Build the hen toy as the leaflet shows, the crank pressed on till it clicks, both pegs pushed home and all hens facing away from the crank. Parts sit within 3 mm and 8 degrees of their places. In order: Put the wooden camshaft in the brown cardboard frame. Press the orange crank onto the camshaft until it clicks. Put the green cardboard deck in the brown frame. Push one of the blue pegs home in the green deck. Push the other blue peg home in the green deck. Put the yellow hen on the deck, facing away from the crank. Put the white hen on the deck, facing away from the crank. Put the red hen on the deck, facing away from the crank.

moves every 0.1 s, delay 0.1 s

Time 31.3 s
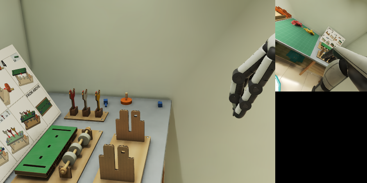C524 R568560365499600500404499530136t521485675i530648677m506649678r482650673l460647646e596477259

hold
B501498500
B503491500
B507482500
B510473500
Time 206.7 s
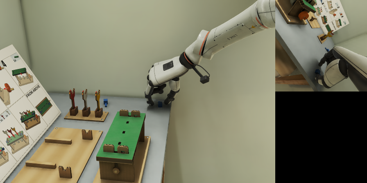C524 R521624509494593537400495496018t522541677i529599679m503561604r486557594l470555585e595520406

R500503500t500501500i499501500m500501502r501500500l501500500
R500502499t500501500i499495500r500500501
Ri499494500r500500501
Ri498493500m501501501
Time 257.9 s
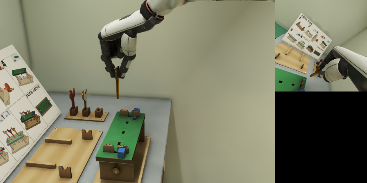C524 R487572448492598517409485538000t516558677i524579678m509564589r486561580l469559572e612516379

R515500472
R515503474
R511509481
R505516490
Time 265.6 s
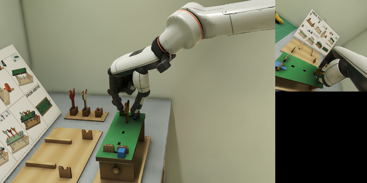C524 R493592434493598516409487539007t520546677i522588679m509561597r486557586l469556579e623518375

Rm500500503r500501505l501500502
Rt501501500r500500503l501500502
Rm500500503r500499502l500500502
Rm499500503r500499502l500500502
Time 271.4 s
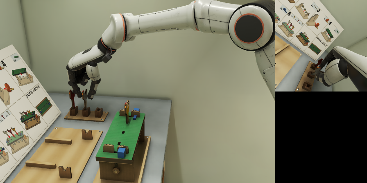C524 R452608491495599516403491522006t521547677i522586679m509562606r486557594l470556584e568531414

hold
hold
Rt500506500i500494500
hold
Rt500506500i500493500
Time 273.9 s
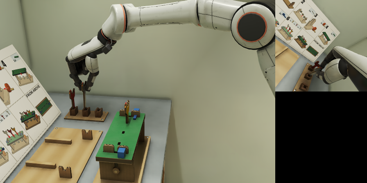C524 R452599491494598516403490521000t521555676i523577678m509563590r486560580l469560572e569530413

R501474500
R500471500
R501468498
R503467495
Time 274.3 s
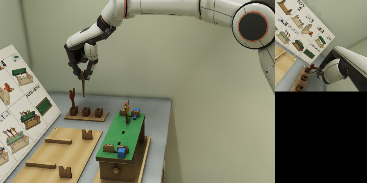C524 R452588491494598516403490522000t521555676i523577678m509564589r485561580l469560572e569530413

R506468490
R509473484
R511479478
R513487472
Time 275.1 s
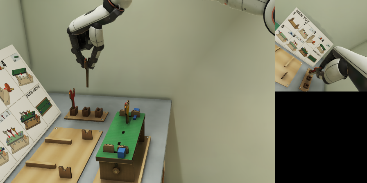C524 R461573472493598516403490522000t521555676i523577678m509564589r485561580l469560572e580522401

R514498469
R515498467
R515499468
R514499468
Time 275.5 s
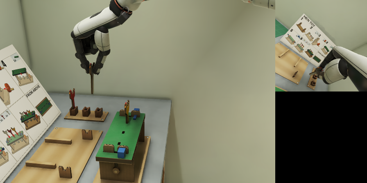C524 R467572458493598517403490522000t521555676i523577678m509564589r485561580l469560572e590518392

R513498469
R513498470
R514499469
R515499470t502508498
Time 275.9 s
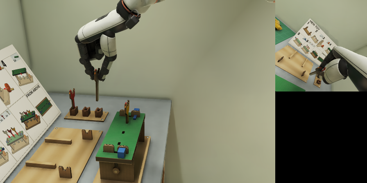C524 R472572445493598517403490522000t521555676i523577678m509564589r485561580l469560572e600516385

R515499469
R515499470
R515499469
R515499468
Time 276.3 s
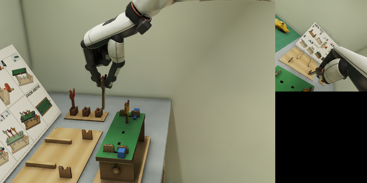C524 R479572432493598517403490522000t522555676i523577678m509564589r485561580l469560572e610516381

R515499467
R514499468
R514500468
R513502470
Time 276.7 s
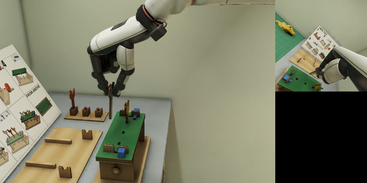C524 R485572417493598517403490522000t522555676i523577678m509564589r485561580l469560572e621518378

R511507475
R507514485
R504518494
R502516499
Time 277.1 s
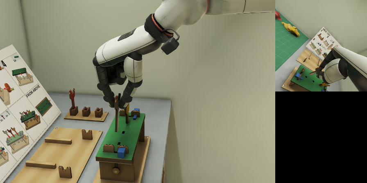C524 R489576408494598517403490522000t522555676i523577678m509564589r485561580l469560572e627519379

R501511500
R500506501
R500503501
R500501500
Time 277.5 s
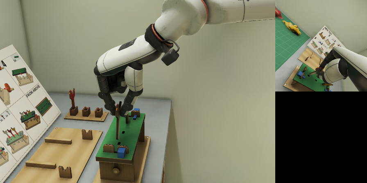C524 R489581408494598516403490522000t522555676i523577678m509564589r485561580l469560572e628519379

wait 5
R500500501
hold
R500500501
hold
hold
R500501500
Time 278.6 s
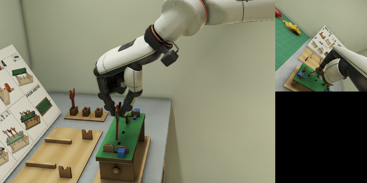C524 R489581408494599516403490522000t522555676i523577678m509564589r485561580l469560572e627519379

R500502500500500499500
R500503501500499498500
R499503502500499497500
R499503501500500497500
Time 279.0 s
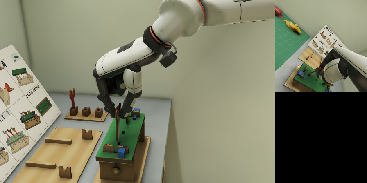C524 R489582408496599516402492521000t522555676i523577678m509564589r485561580l469560572e626519379

R500503501500500497500
R500503501
R500502501500500499500
R500501501500500499500
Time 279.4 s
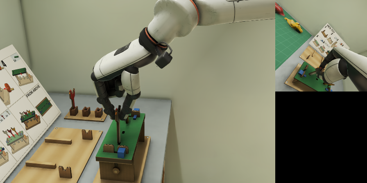C524 R489584409499599516402496521000t522555676i523577678m509564589r485561580l469560572e624518379

hold
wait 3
R501500500
R501500499
hold
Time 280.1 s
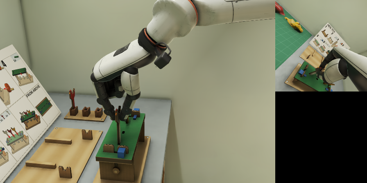C524 R489584409500599516402497521000t522555676i523577678m509564589r485561580l469560572e623518379

R500500500
R500501500
hold
R501501501
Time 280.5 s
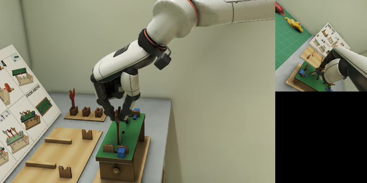C524 R489584409500599516402497521000t522555676i523577678m509564589r485561580l469560572e623518379

R501502501
hold
R500501500
R500501500
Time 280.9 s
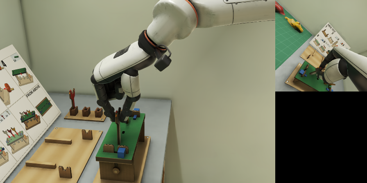C524 R489585409500599516402497521000t522555676i523577678m509564589r485561580l469560572e623518379

R501501501
R501501501
hold
hold
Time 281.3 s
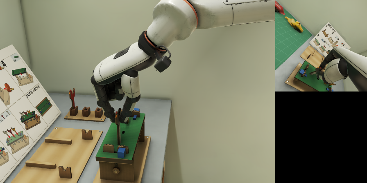C524 R489586409500599516402497521000t522555676i523577678m509564589r485561580l469560572e623518379

hold
R501500500
R500501500
R500502500
R500503500t502509497i501492497
R501504500
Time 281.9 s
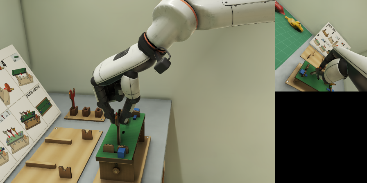C524 R489586409500599516402497521000t522555676i523577678m509564589r485561580l469560572e623518379

R501504500
R500504501
R500505501
R500505501
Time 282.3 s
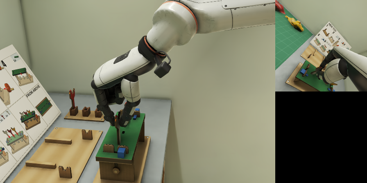C524 R489588409500599516402497521000t522556676i523578678m509564589r485561580l469560572e623518379

R500504500
R500503500
R500502500
R500501500
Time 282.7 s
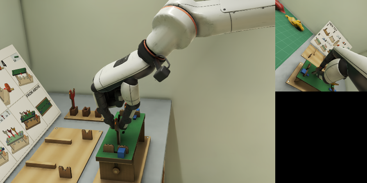C524 R488590409500599516402497521000t522556676i523578678m509564589r485561580l469560572e623518379

R501501500
R501501500
hold
R500500501
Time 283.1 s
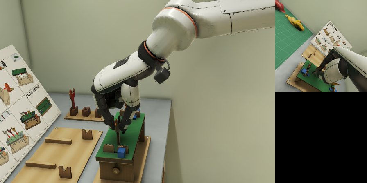C524 R489591409500599516402497521000t522556676i523578678m509564589r485561580l469560572e623518379

hold
hold
hold
Rt501504499i501495499
Rt499500500i500499500
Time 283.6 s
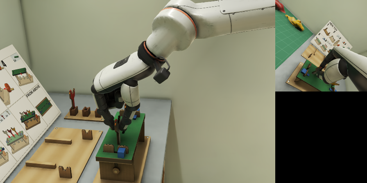C524 R488591409500599516402497521000t522556676i523578678m509564589r485561580l469560572e623518379

Rt500499500i500501500
Rt500498500i500501500
Rt501498500i500502500
Rt500497500i499503500
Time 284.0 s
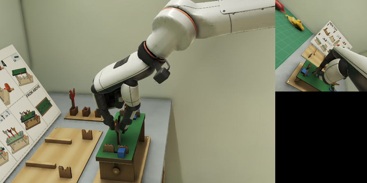C524 R488591409500599516402497521000t521554676i523580679m509564589r485561580l469560572e623518379

Rt500494500i499507499m500499506r500497504l501498504
Rr501495505l500498504
Ri500504500m500498511r500498508l501497508
Rm500500506r500499505l500499505
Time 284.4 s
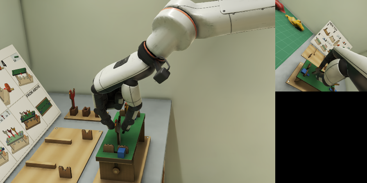C524 R488591409500599516402497521005t521548676i522585678m509563595r486557584l469558576e623518379

Rm500502505r500500504l501500505
Rm500500503r500500503l501500502
Rm499500503r500500503l501500502
Rr500500503l500500502
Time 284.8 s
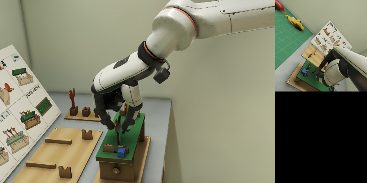C524 R488591409500599516402497521006t521547676i523586678m509563602r486557590l469557581e623518379

Rm500500503r500500503l500500502
R501497500r500500503
R501492500i499500500l501499501
R500485500m500499501l501499501
R500480500
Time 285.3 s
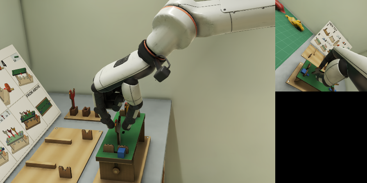C524 R489590409500599516402497521006t521547676i522586678m509562605r486557594l469556584e623518379

R500475500
R500470502
R496472509
R490481520
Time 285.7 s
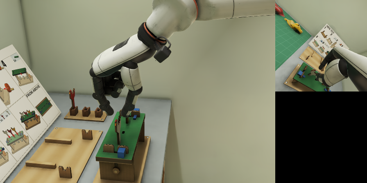C524 R488579409500599516402496521005t521547676i522586678m509562605r486557594l470556584e623518379

R486493527
R483500529499500500500
R483503530
R483504530
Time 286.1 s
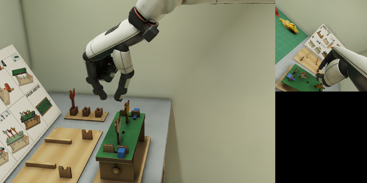C524 R483574419500599515402497521005t521547676i522586678m509562605r486557594l470556584e615517380

R483504530
R483505530
R484506530
R484505529
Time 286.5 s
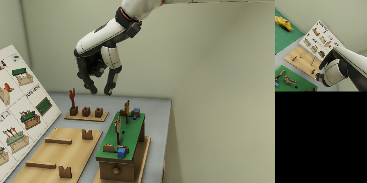C524 R475577432501599515402498521005t521547676i522586678m509562605r486557594l470556584e603516383

R484504529
R484505530
R485505531
R485505530
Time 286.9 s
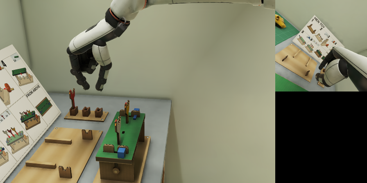C524 R467579445501599515402498521005t521547676i522586678m509562605r486557594l470556584e593517389

R484504530
R484504530500501501500
R485504530
R484504530
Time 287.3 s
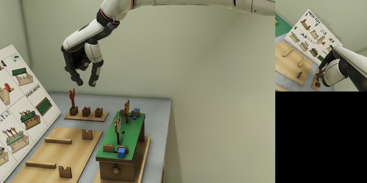C524 R460581458501599514402498521005t521547676i522586678m509562605r486557594l470556584e582520396

R484504530
R485504529
R485504530501500502500
R484504530
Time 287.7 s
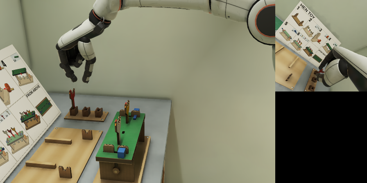C524 R453583471501599514402498521005t521547676i522586678m509562605r486557594l470556584e572526405

R483503530
R483503529
R484506527
R486510526
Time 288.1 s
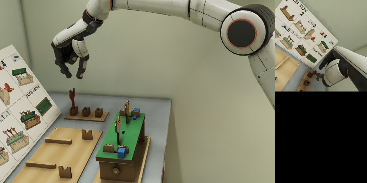C524 R445585485500599514402497521005t521547676i522586678m509562605r486557594l470556584e561535414

R490515521
R495519511500500501500
R499519503
R500515500
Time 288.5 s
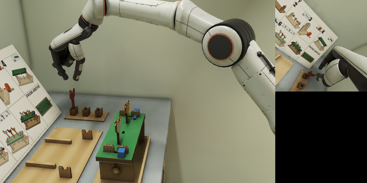C524 R440592493500599514402497521005t521547676i522586678m509562605r486557594l470556584e555543421

R500510499
R501506499
R501503499
hold
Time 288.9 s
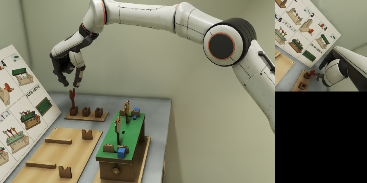C524 R440598493500599514402497521005t521547676i522586678m509562605r486557594l470556584e556542420

hold
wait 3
R502499499
hold
R501498499
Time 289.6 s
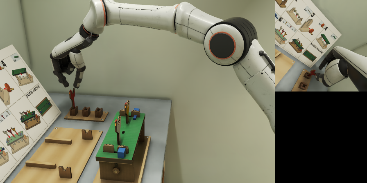C524 R440598493499599514402496521005t521547676i522586678m509562605r486557594l470556584e556542420

hold
hold
R501501499
R501504499
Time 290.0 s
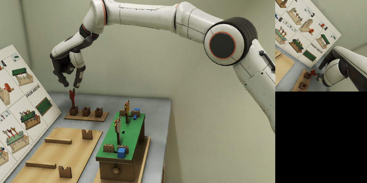C524 R440598493499599514402496521005t521547676i522586678m509562605r486557594l470556584e556542420

R501506499
R501508499
R501511500
R501513500
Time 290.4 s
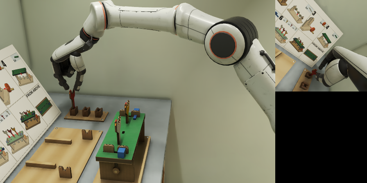C524 R440601493499599514402496521005t521547676i522586678m509562605r486557594l470556584e556542420

R500512500
R500510499
R501507499
R501505499
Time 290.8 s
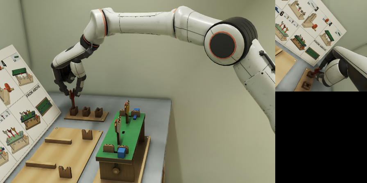C524 R440607493500599514402496521005t521547676i522586678m509562605r486557594l470556584e556542420

hold
R501501499
hold
hold
